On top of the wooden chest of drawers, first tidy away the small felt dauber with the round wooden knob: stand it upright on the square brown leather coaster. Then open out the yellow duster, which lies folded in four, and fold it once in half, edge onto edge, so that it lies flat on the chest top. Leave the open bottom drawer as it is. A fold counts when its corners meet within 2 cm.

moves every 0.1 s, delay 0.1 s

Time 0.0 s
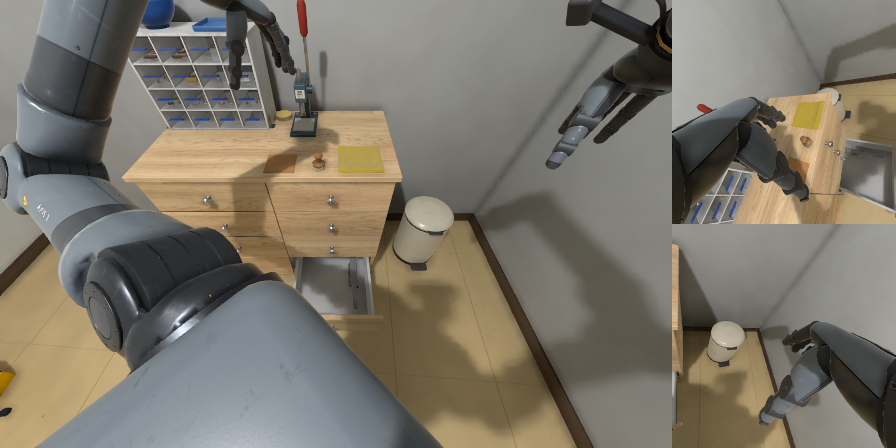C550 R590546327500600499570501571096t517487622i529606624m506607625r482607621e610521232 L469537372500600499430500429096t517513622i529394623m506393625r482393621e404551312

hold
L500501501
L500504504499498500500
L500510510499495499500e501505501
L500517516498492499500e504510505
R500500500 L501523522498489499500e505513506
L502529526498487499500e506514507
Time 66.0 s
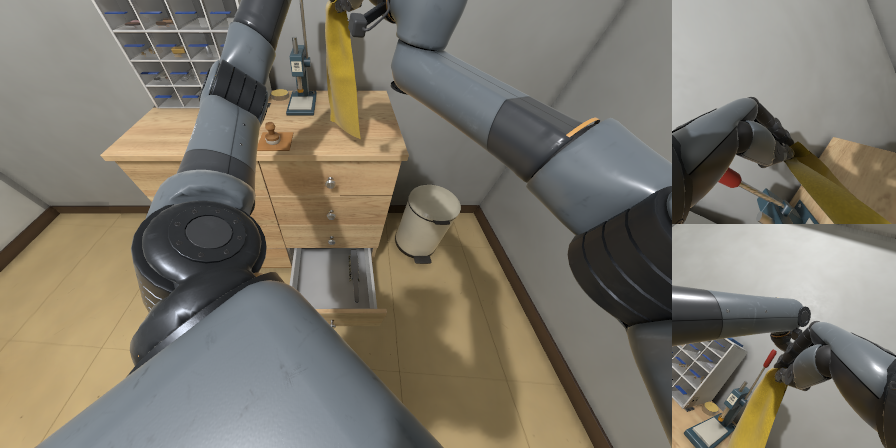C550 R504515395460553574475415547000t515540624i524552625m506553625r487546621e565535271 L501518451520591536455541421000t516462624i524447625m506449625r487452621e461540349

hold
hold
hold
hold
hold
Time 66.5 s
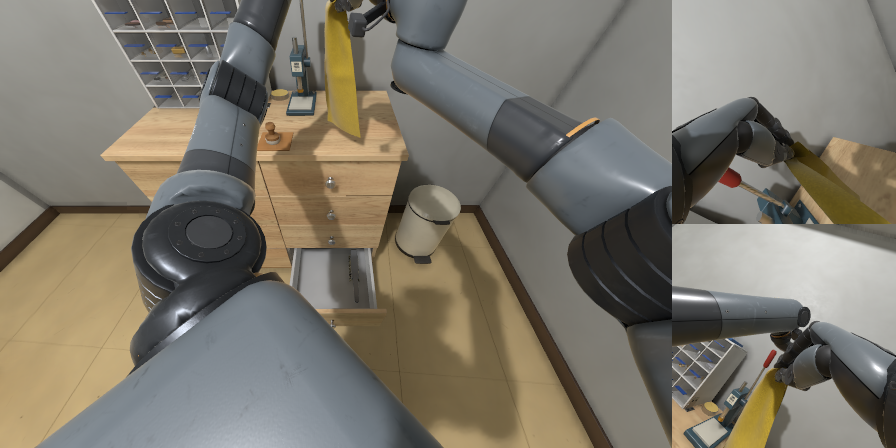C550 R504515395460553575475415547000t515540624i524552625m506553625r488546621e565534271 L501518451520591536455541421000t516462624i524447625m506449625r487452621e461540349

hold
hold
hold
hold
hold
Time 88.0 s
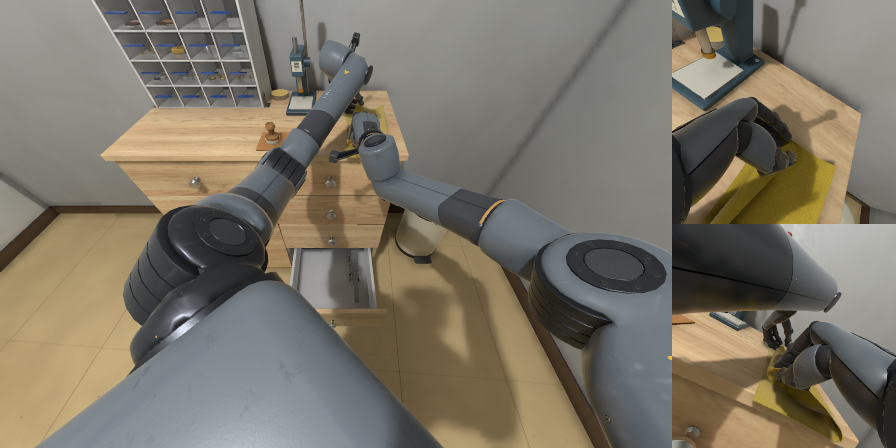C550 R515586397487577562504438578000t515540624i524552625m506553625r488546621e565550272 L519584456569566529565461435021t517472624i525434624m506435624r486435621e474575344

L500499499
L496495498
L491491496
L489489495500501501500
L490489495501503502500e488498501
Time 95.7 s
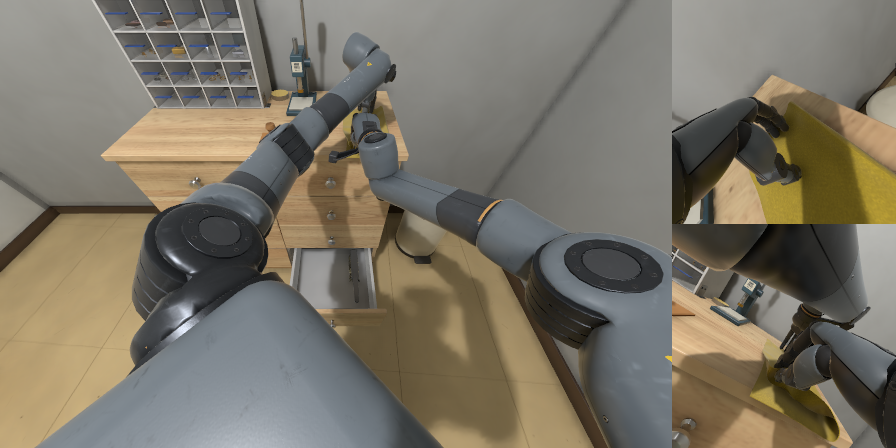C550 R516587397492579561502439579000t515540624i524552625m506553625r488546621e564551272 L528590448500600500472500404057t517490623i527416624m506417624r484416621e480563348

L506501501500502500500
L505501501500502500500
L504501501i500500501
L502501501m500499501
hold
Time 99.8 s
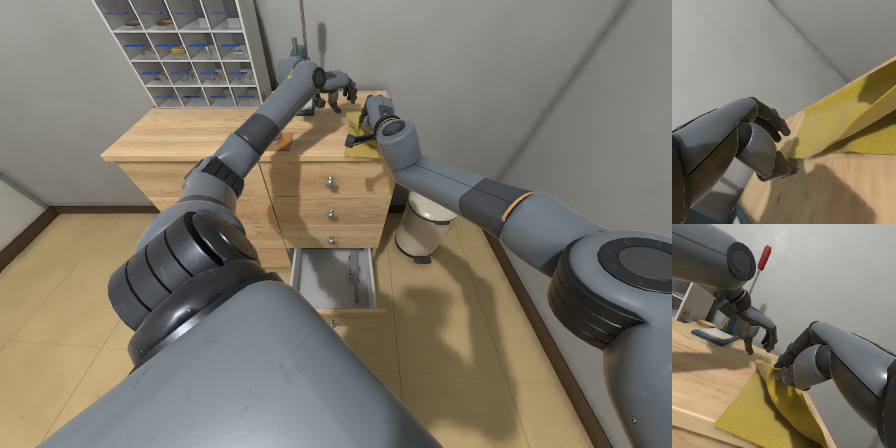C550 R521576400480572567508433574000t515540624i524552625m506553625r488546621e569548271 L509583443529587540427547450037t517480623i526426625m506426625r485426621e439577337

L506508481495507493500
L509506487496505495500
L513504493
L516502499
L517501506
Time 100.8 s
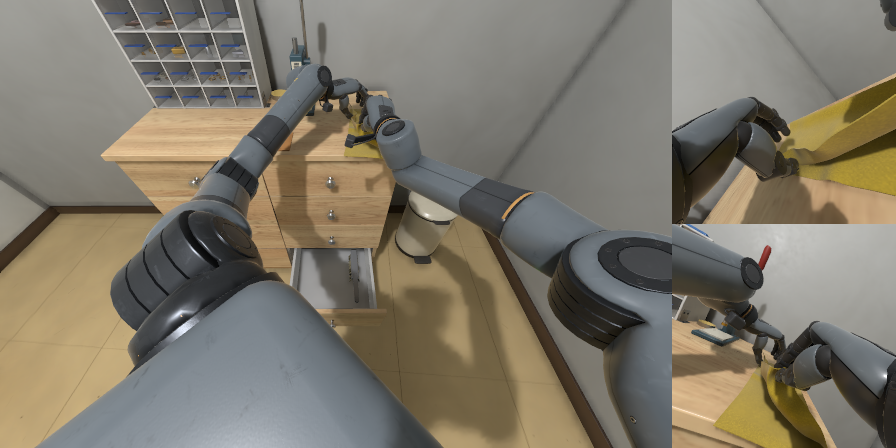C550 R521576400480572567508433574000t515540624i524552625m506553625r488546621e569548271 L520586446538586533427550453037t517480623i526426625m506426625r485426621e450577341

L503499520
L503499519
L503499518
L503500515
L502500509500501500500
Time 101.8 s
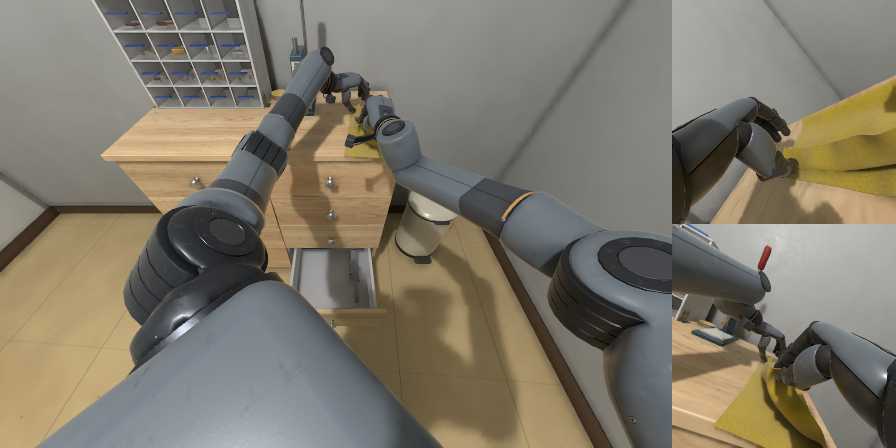C550 R521576400480572567508433574000t515540624i524552625m506553625r488546621e569548271 L521586457539586532427550454037t517480623i526426625m506426625r485426621e464567347

hold
hold
L495498500501499500500
L492498500
L494499499501500503500
L498500499501501507500
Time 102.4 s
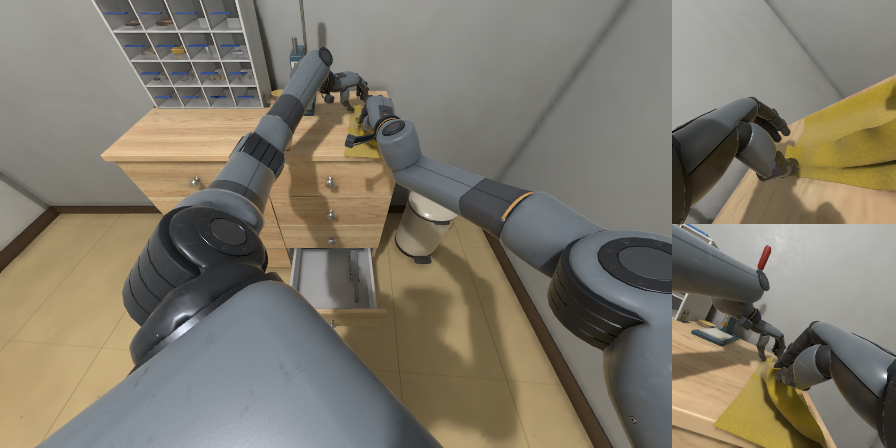C550 R521576400480572567508433574000t515540624i524552625m506553625r488546621e569548271 L519586457538586533427550454037t517480623i526426625m506426625r485426621e462568346

L501501499502502511500
L503502499503503513500
L504502499503503514500
L504502499504502515500
L504503499503502514500
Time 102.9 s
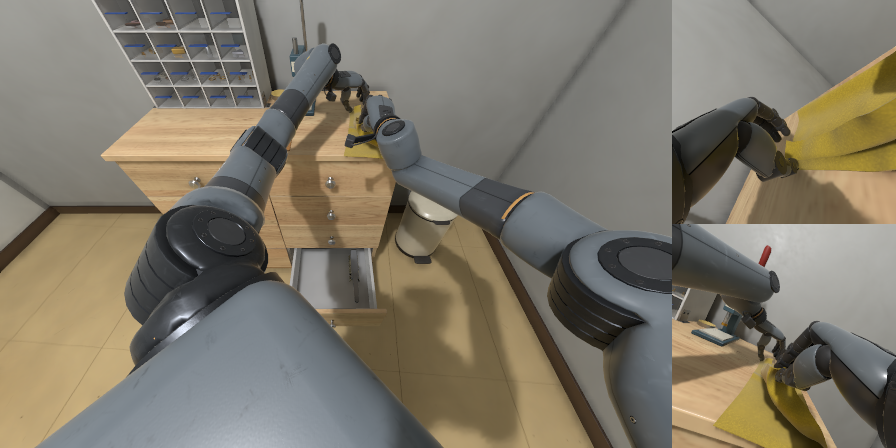C550 R521576400480572567508433574000t515540624i524552625m506553625r488546621e569548271 L519587457517591537415532459037t517480623i526426625m506426625r485426621e465564348

L503503499503502512500
L503501499502502509500
L502501499501501507500
hold
hold
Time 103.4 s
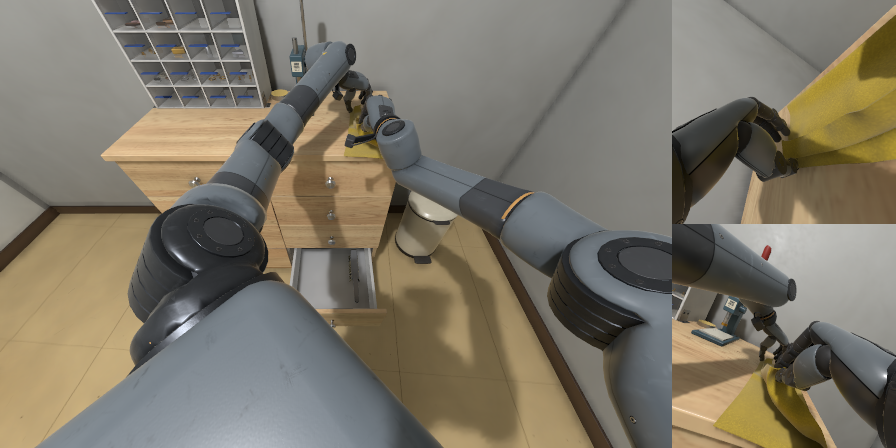C550 R521576400480572567508433574000t515540624i524552625m506553625r488546621e569548271 L520588457503592539409520462037t517480623i526426625m506426625r485426621e468562348

hold
L501500499500500503500
L503500498499499506500
L505501497499497508500
L504502497499497509500
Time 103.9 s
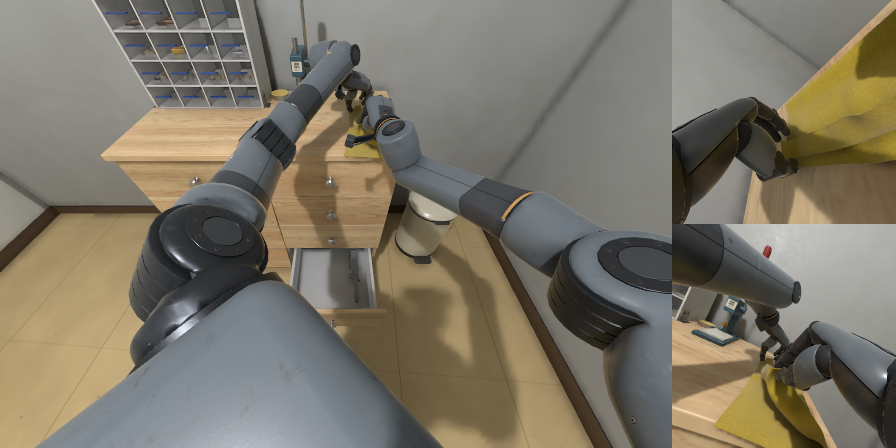C550 R521576400480572567508433574000t515540624i524552625m506553625r488546621e569548271 L521588456498592538409514461037t517480623i526426625m506426625r485426621e470561348

L502503498499497508500
L501502498499498506500
L501501499500499504500
L501500500
hold
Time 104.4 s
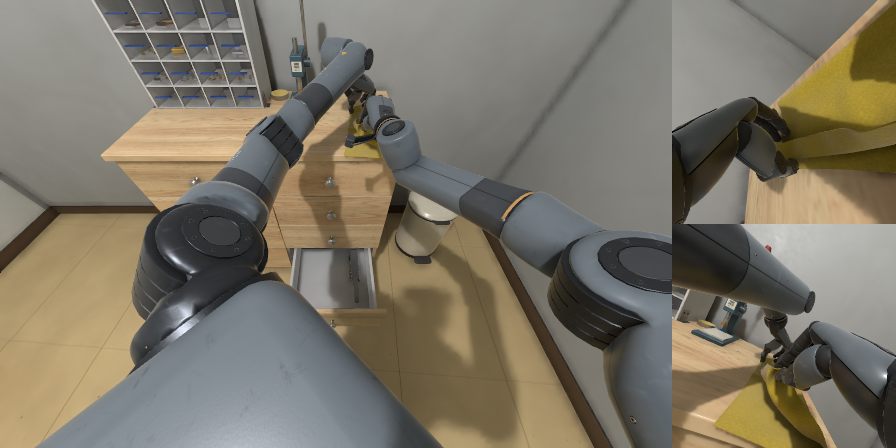C550 R521576400480572567508433574000t515540624i524552625m506553625r488546621e569548271 L521589456485592537410503457037t517480623i526426625m506426625r485426621e473560349

hold
L499500499t500498500i500503500m500503500r500503500
L498500499499500499500t500495500i499505500m500505500r500505500
L497500500i499506500m500505500r500505500
L498500500t500496500i499506500m500505500r500505500
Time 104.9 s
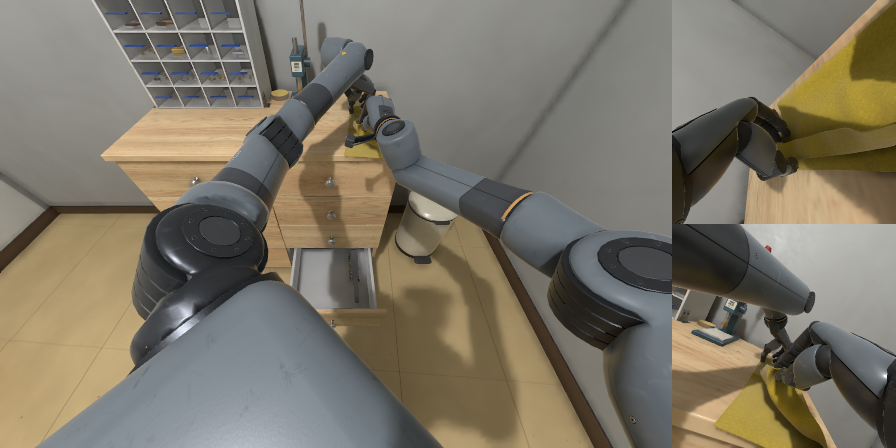C550 R521576400480572567508433574000t515540624i524552625m506553625r488546621e569548271 L520589455486592536410504457028t517476623i525431625m506431625r485430621e473560349

L498500499t500496500i499506500m500505500r500505500
Lt500496500i499506500m500505500r500506500
Lt500496500i499506500m500505500r500506500
Lt500496500i499506500m500505500r501506500
Lt500496500i499507500m500505500r501506500
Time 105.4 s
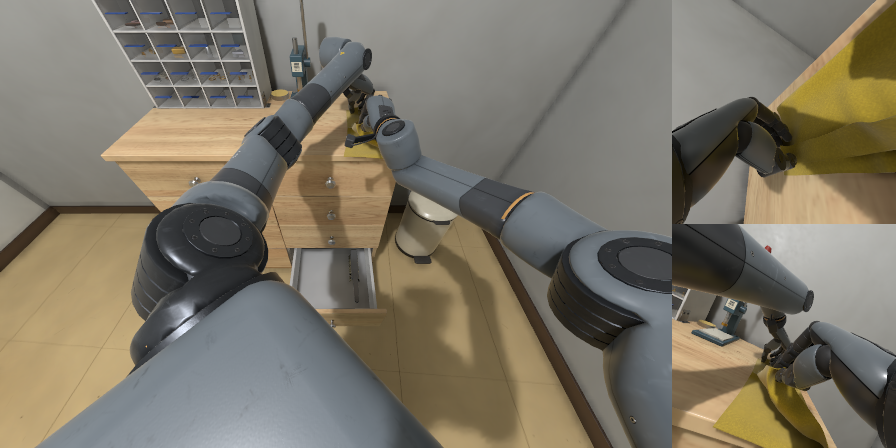C550 R521576400480572567508433574000t515540624i524552625m506553625r488546621e569548271 L520589455486592536410504457015t517471624i525440625m506438625r486439621e472561349

Lt500496500i499507500m500505500r501506500
L500500500t500495500i499507499m500505500r501506500
Lt500495500i499508499m500505500r501506500
Lt500495500i499507499m500505500r501506500
Lt500495500m500505500r501506499
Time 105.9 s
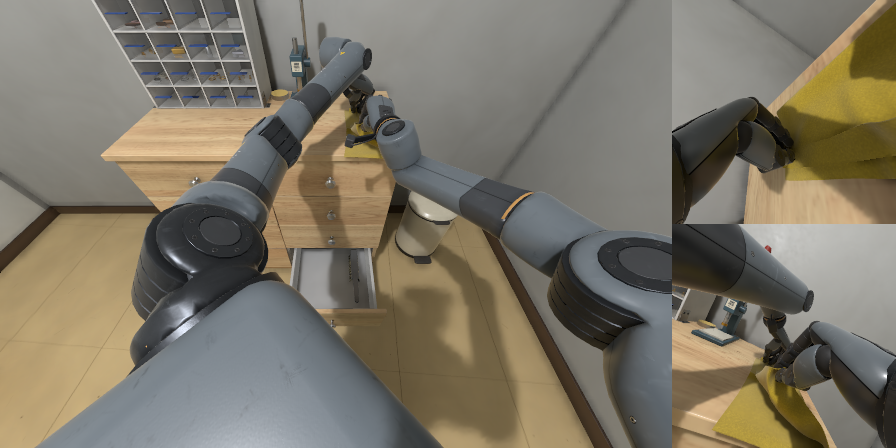C550 R521576400480572567508433574000t515540624i524552625m506553625r488546621e569548271 L520589455486592536410503457000t517464624i524449625m506445625r487448621e472561349

Lt500495500i500504499m500506500r501506499
Lt500495500m500506500
Lt500494499m500505499r500502500
Lt500493499m500504499
Lt500492499
Lt500492499
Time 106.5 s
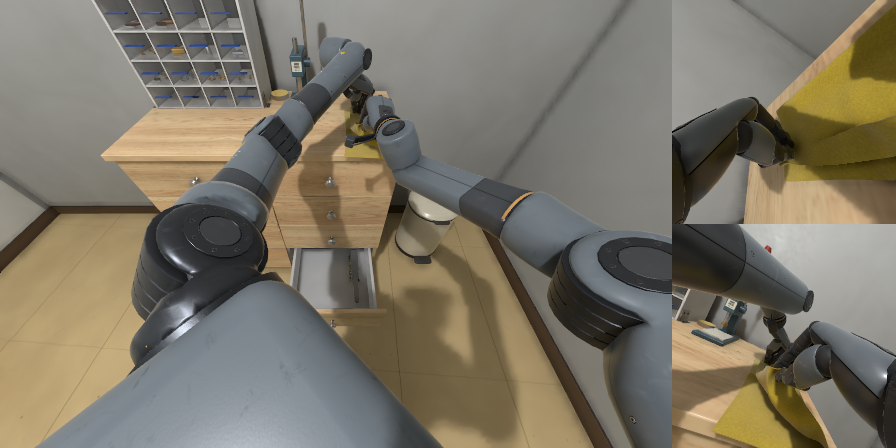C550 R521576400480572567508433574000t515540624i524552625m506553625r488546621e569548271 L520589455486592536410503457000t517462625i524451625m506449626r487452621e472561349

Lt500494498i500503499m500504498
Lt501490497i499506498m500506498
L501498500t501486495i499508497m500507497
L503493500502500498500t501485495i499508497
L504489499503500497500
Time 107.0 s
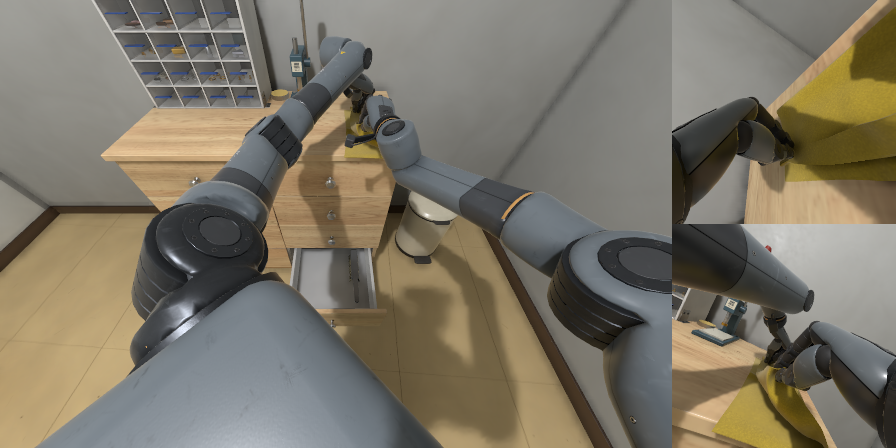C550 R521576400480572567508433574000t515540624i524552625m506553625r488546621e569548271 L521588455487592537410505457000t516461625i524451624m506450626r487452621e472561349

L504488499503500496500
L504488500503500496500
L504490500502500497500
L504492500502500498500
hold
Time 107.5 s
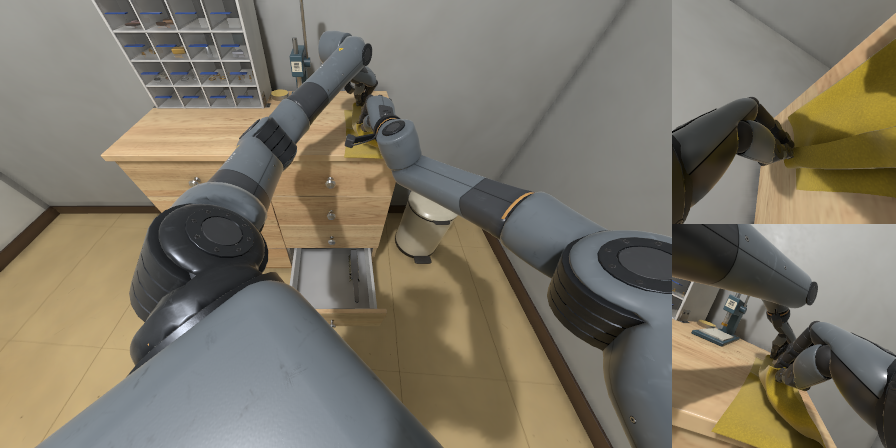C550 R521576400480572567508433574000t515540624i524552625m506553625r488546621e569548271 L523582455493590542410513458000t516461625i524451624m506450626r487452621e469561348

hold
hold
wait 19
R508495499500499501500 L507494500501500499500
R517489498501499503500e514495497 L515488501503499498500
R525485497502498504500 L521483501505499497500
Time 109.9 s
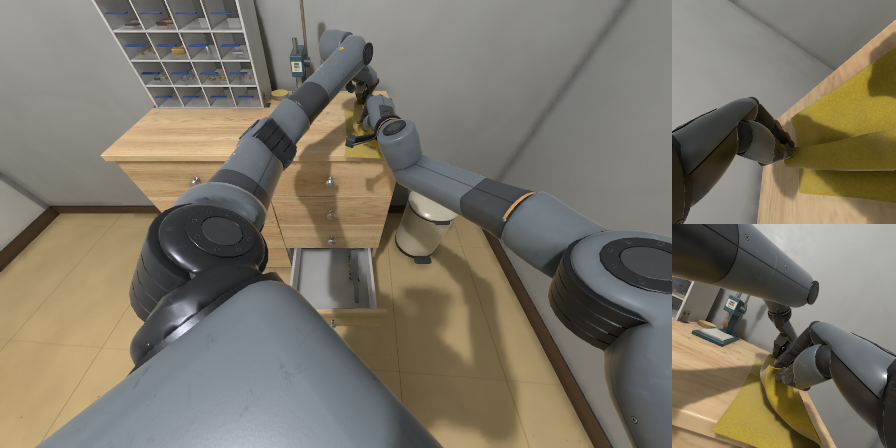C550 R525574400479571567509433574000t515540624i524552625m506553625r488546621e572547270 L527580456494590544411515457000t516461625i524451624m506450626r487452621e471561348

R527484497502498504500 L524480501505499496500
R528484497501498505500 L524479502505498496500
R525485497501498505500 L523482502505498496500
R512494497501499502500 L518487502505499496500
R497505498499500498500 L510494502504500497500
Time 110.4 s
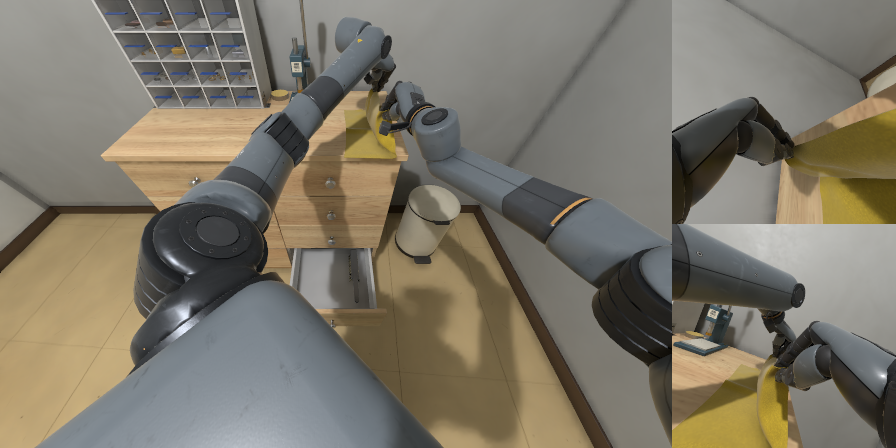C550 R537567399472568568511432572000t515540624i524552625m506553625r488546621e581549266 L539570457499586552413525457000t516461625i524451624m506450626r487452621e477559349

R484514499498502496500 L493506503502501498500
R477519499498503495500 L480517503499501498500
R475522499497502494500e483490508 L476521503498502498500
R476520499497502494500 L477521502498503498500
R480516499498502495500 L480517502
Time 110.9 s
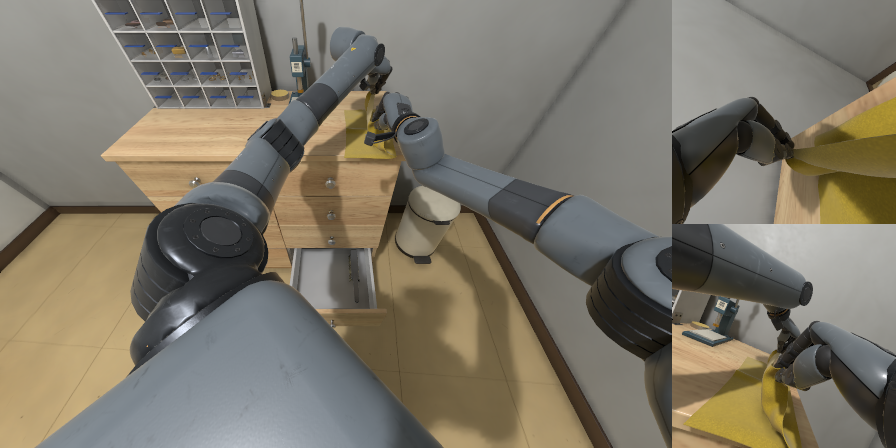C550 R526578398481573566508434575000t515540624i524552625m506553625r488546621e574546269 L531579458504586551413528460000t516461625i524452624m506450627r487452621e470564348

R484513499498502496500 L485513501499501499500
R491507499 L492507501
L497503500
hold
hold
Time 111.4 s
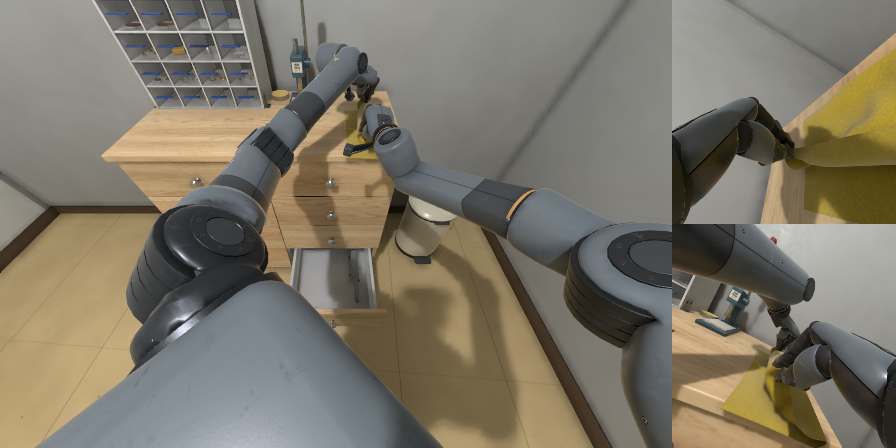C550 R522581398484575565507435576000t515540624i524552625m506553625r488546621e570545270 L526582459505586550413528460000t516461625i524452624m506450627r487452621e467566347

hold
L500500500
R499501500 L497501500
R496504500499500499500 L492505498500501498500e488503500
R493507500 L488508497500502497500
R491507500499499498500 L486509497500502497500
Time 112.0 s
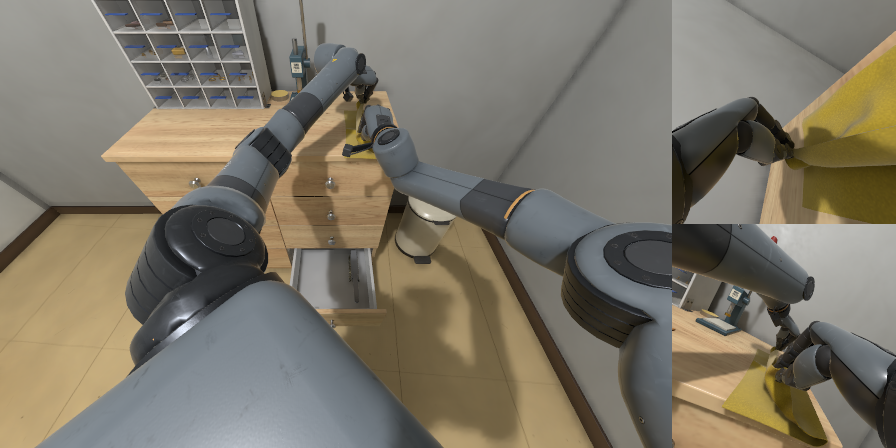C550 R521582398485575564506436577000t515540624i524552625m506553625r488546621e568545271 L524583458507586550413530461000t516461625i524452624m506450627r487452621e463566347

R492507500499499498500 L486508497501501497500
R493506499499500498500 L487508497501501497500
R496504499499500499500 L491506498500501497500
R498502500 L496502499
R500501500
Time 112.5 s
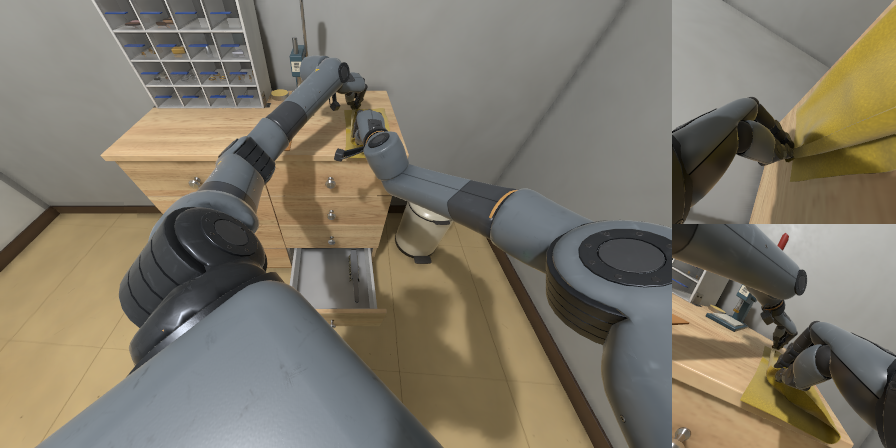C550 R518585398486577563504437578000t515540624i524552625m506553625r488546621e566546272 L518587457512585551414535463000t516461625i524452624m506450626r487452621e457570345

hold
hold
Rt502512496i499492497m500496498r500502500 Lt502488496i500505498m500504497r500498500
Rt502503498i500501499m500503499r499508500 Lt501497498i501494502m500496498r499492501
Rt501492499i501511500m500510499r498519503 Lt501508499i501487501m500491498r499488500
Rt501488500i501513501m500512500r499514500 Lt501512500i502484501m500491498r499484501
